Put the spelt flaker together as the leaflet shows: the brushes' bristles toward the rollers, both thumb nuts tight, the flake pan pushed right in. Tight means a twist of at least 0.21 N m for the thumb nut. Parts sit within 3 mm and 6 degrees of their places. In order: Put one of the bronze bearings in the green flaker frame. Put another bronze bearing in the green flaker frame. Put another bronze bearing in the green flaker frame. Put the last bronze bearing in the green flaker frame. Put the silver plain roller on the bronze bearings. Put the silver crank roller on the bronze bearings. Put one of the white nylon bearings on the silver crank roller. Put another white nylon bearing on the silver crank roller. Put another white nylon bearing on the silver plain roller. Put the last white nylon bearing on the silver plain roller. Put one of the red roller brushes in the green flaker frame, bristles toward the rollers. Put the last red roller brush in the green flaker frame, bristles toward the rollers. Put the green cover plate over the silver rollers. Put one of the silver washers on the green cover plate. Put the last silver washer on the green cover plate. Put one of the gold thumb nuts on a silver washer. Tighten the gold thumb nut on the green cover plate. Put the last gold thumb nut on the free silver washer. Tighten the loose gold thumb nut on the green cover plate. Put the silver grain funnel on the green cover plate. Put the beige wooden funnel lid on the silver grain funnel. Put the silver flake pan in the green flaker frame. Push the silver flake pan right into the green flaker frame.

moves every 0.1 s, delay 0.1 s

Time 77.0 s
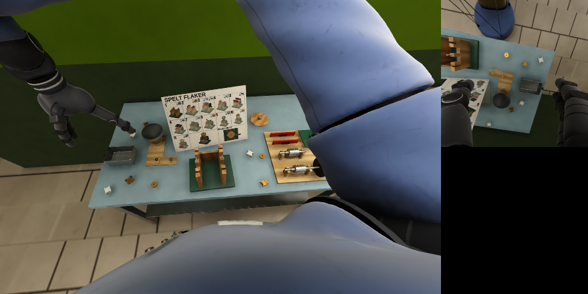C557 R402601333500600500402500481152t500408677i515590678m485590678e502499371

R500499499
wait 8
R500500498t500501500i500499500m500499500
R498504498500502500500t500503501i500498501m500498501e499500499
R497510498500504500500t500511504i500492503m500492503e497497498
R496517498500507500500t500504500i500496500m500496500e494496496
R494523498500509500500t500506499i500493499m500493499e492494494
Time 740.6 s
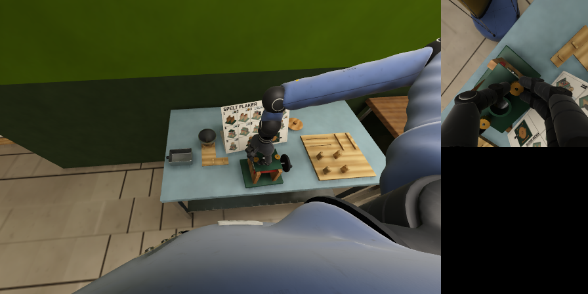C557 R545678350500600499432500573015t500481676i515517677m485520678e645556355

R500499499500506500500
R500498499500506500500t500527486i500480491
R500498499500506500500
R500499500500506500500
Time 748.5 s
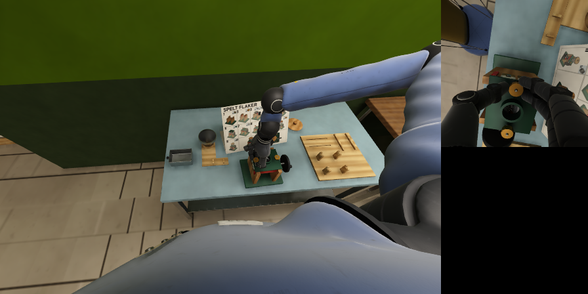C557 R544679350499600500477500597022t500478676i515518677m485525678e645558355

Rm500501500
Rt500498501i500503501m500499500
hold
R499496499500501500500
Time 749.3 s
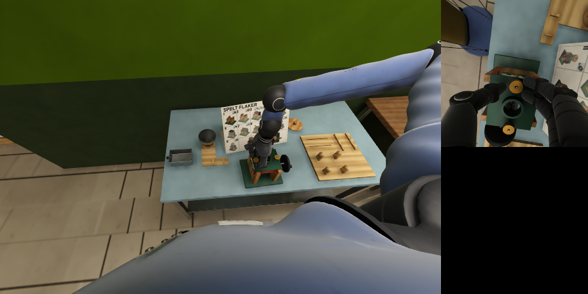C557 R544677350499600500479500598031t500472677i515526678m485526678e646557354

hold
hold
R497494499500499500500t500496500i500503500m500503500
R495488499500497500500i500504500m500504500
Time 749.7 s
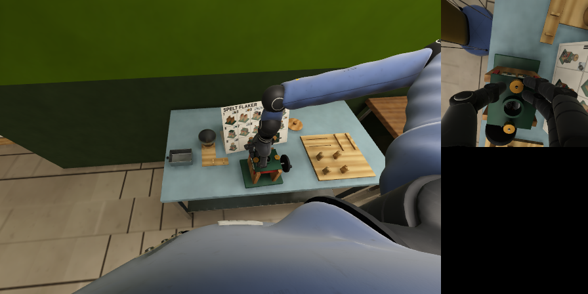C557 R544677350500600499479501598031t500472677i515526678m485526678e645557355

R492481499500496500500t500490500i500510500m500510500e496483504
R488477499500495500500t500497500i500503500m500503500e490473509
R479479500501494500500t500491500i500509500m500509500e482478515
R471484502500493500500t500497500i500503500m500503500e474485521
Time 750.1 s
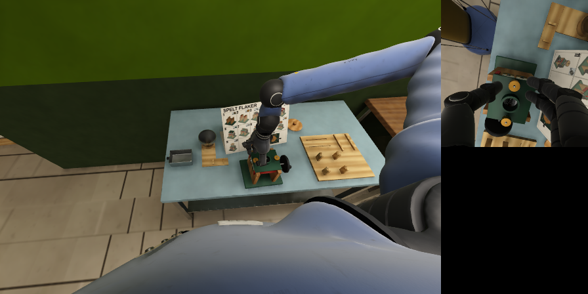C557 R540670350500600500472500596045t500465677i515533678m485533678e642551358

R463490504499494499500t500489500i500511500m500511500
R457494507500495500500t500498500i500503500m500503500e453481529
R454500507500495500500t500490500i500510500m500510500e451486528
R454499507500495500500t500497500i500503500m500503500e456494523
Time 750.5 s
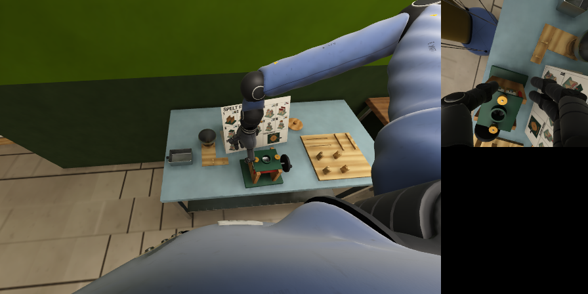C557 R524665353500600500464500593060t500458677i515541678m485541678e624542370

R455499507500495500500t500489500i500511500m500511500e459501520
R458499510501496501500t500497500i500503500m500503500e463502515
R463503517501497501500t500490500i500511500m500511500e470504511
R469507523500497500500t500497500i500504500m500504500e476507509
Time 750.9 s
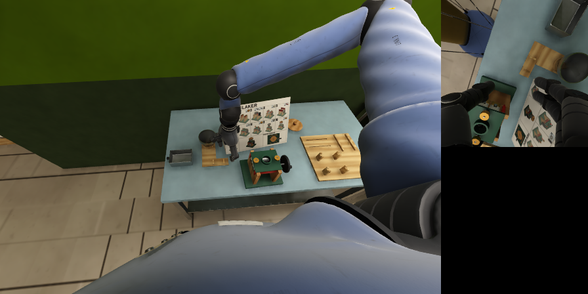C557 R506666358500600500458500591076t500450677i515548678m485548678e604540380

R471506531500497500500t500489500i500511500m500511500e480504507
R472509533500498501500t500496500i500504500m500504500e481506506
R473511534501498501500t500489500i500511500m500511500e481509505
R473507535501498501500t500496499i500504499m500504499e480505505
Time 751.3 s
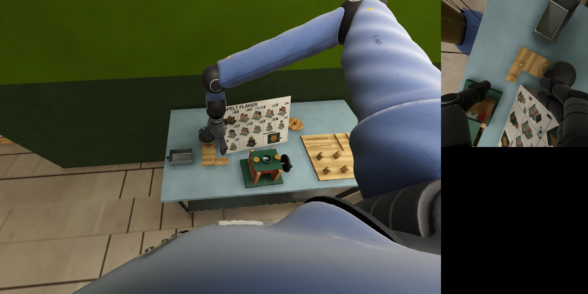C557 R494671371500600499455501589093t500441677i515557679m485557678e593544383

R474510531501498500500t500489499i500512499m500512499e480509506
R475506530501498501500t500497500i500503500m500503500e480505505
R480510526501498500500t500490500i500510500m500511500
R485511526t500487500i500512500m500512500
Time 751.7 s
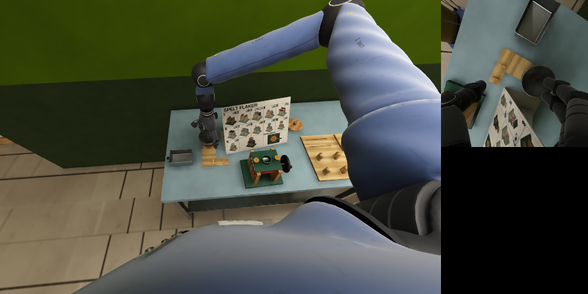C557 R484676385500600499452501588111t500433677i515566678m485566678e583546386

R490513524
R494513523501500501500
R496513519t500498500
R498513516e494507501
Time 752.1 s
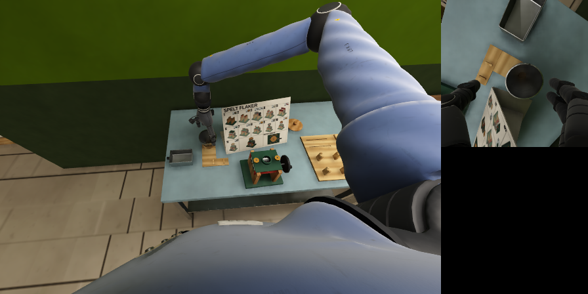C557 R480682396500600499451501587135t500420677i515577678m485577678e577550387

R498511513
R498510510
R498510506
R499510503
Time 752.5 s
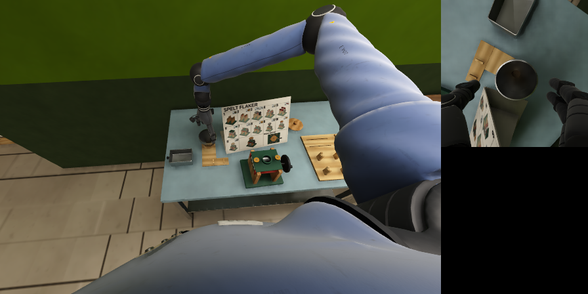C557 R479686402500600499451501587135t500420677i515578678m485578678e575551387

R499507501
R499505500
hold
hold
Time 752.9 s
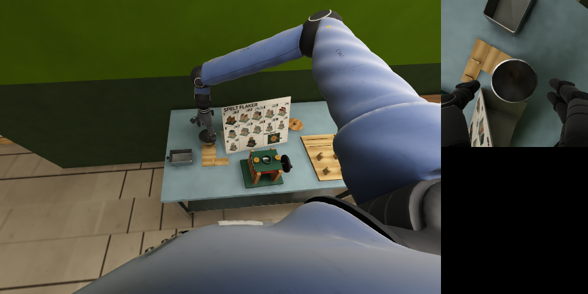C557 R479690403500600499451500587135t500420677i515578678m485578678e574554387

hold
R500501499t500501500
R500504499t500502500m500499500
R500507499t500506501i500497501m500497501
R499509499t500503500i500497500m500498500
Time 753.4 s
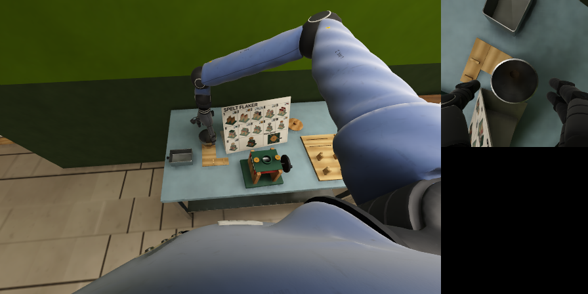C557 R480691403500600500451500587134t500421677i515578678m485577678e574555387

R499511498t500504501i500496501m500496501
R500512498t500500499i500498499m500499499
R500512499t500502500i500498500m500497500e497507500
R500510499t500500499i500500499m500500499
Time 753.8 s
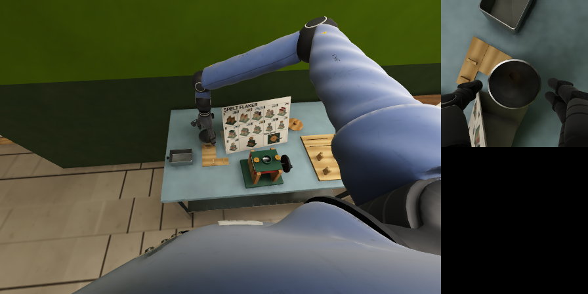C557 R480696403500600500451500587126t500425677i515574679m485574679e574559387

R499507499t500503501i500497501m500497501
R499506498t500499500i500501500m500501500
R499505498i500501500
R500503498
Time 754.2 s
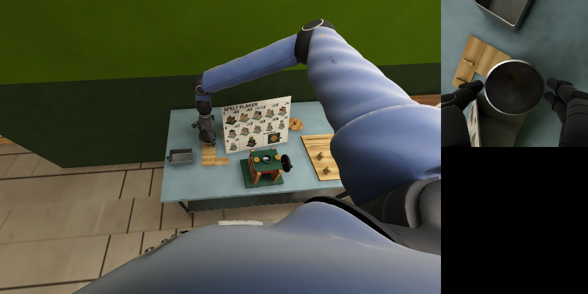C557 R480699403500600500451500587123t500427677i515572679m485572678e572560387

R499501499
hold
hold
hold
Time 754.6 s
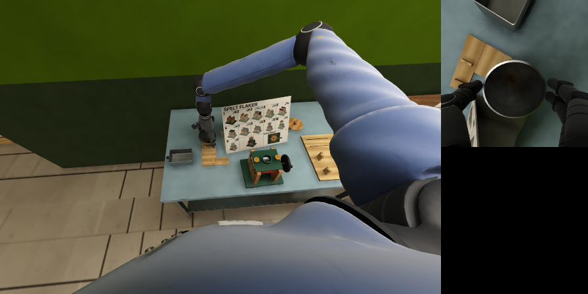C557 R479701403500600500451500587126t500425677i515574678m485574678e572561387

Rt500505500i500496500m500495500
hold
Ri500496500
Ri500495500m500495500
Rt500501500m500495500
Rt500502500i500495500m500495500
Rt500503500i500495500m500495500
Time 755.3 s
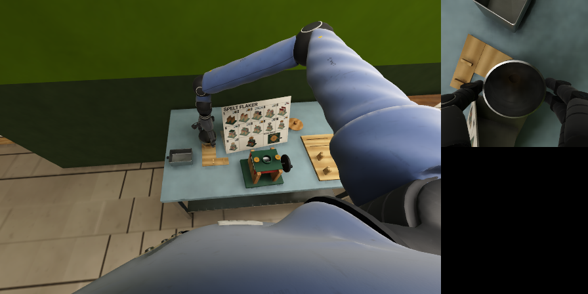C557 R479701403500600500451500587115t500430677i515567678m485567678e572561387

Rt500503500i500495500m500495500
Rt500503500i500495500m500499500
Rt500499500i500499500m500501500
Rt500505500i500496500m500495500
Rt500512501i500491501m500489501
Rt500518500i500487500m500486500
Ri500487500
Rt500518500i500485500m500485500
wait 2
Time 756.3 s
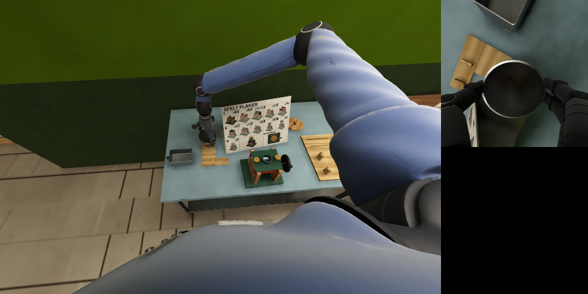C557 R479701403500600500451500587105t500434677i515562678m485562678e572561387

R500496499
R500493499
R499490499
R499487499
R500483499
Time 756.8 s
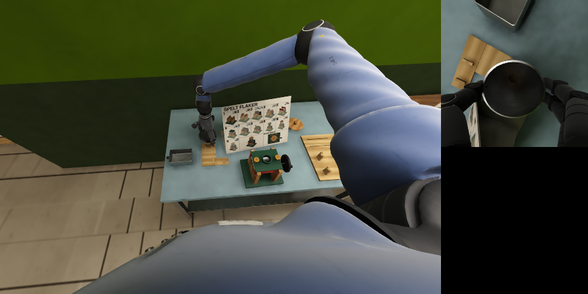C557 R480699403500600500451500587105t500434677i515562678m485562678e573560387

R500482499
R499483498
R499486498e498491501
R499489499
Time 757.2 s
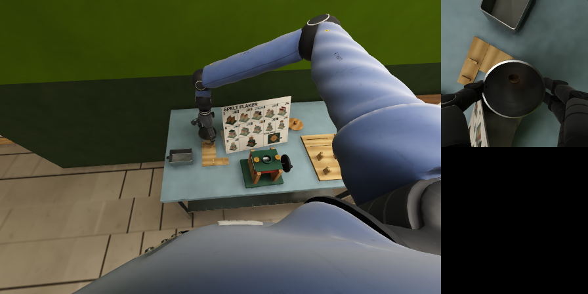C557 R480692403500600500451500587105t500434677i515562678m485562678e575556387

R498492500
R499496499
hold
hold
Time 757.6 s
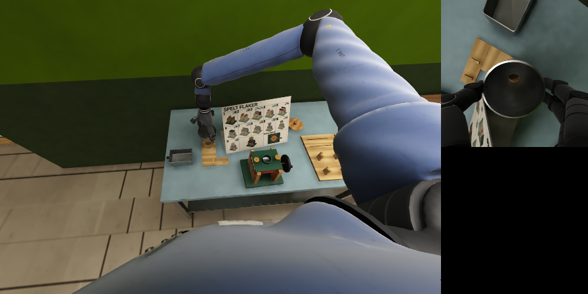C557 R480690403500600500451500587105t500434677i515562678m485562678e574554387

R499495496
R500492493
R500488490
R501486487
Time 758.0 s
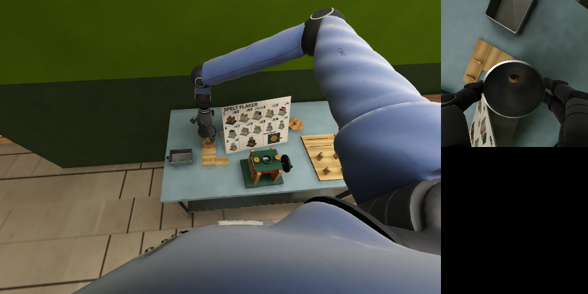C557 R480688401500600500451500587105t500434677i515562678m485562678e575553387

R502483485
R504481482
R506479478
R508478474e510487499
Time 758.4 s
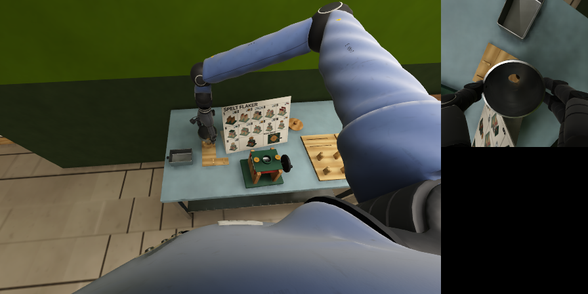C557 R481681395499600500451499587105t500434677i515562678m485562678e578550387

R510478472500499499500
R511477471
R512478470
R513478470e516490496
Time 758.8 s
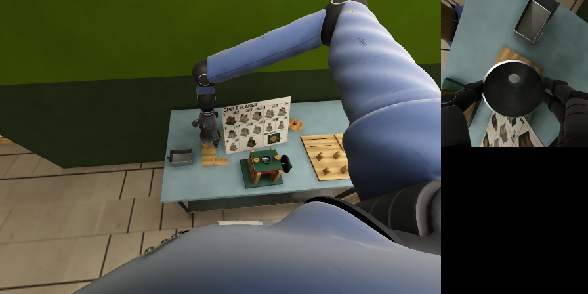C557 R486672383500600501451499587105t500434677i515562678m485562678e584545386

R514479470e515488496
R513479470e515489496
R512478471e513488496
R514479470e515489496
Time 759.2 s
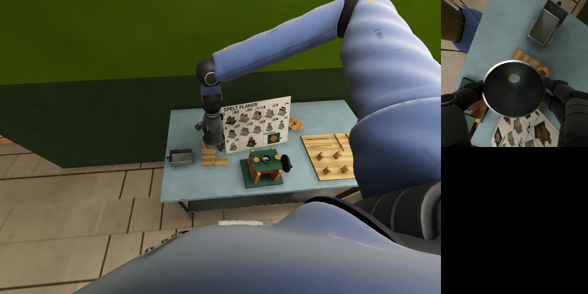C557 R492663370500600501451499587105t500434677i515562678m485562678e590538384

R515479473e517488495
R518482475e516479494
R525486480e520473491
R530488487e530479488
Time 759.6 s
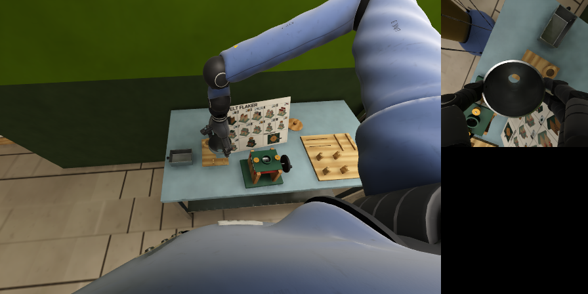C557 R500656359500600501451499587105t500434677i515562678m485562678e595533382

R534493489e539492485
R536493491e543497483
R536493492e543498481
R535492493e542498480
